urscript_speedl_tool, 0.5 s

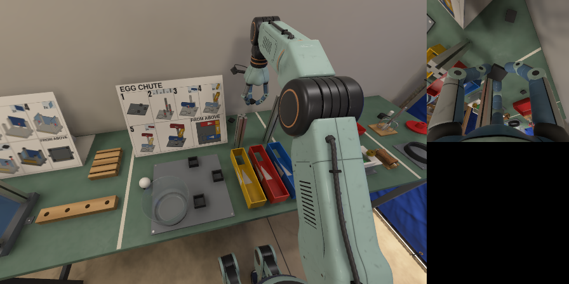R 166 389 589, 3 100 1, 80 -3 59, 29, tips 0 -22 145, 20 11 146, -20 11 146. Base. Head -12 48. Camera 574, 0 74 67, 100 0 0

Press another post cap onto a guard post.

speedl(in_tool([-0.017, -0.027, -0.158, 0.04, 0.02, -0.17]), a=5)
rq_move(229)
set_thumb([0.000, 0.000, 0.000])
set_index([0.000, 0.000, 0.000])
set_middle([0.001, -0.002, -0.001])
set_base([0.000, 0.000, 0.000])
set_head([0.00, 0.00])
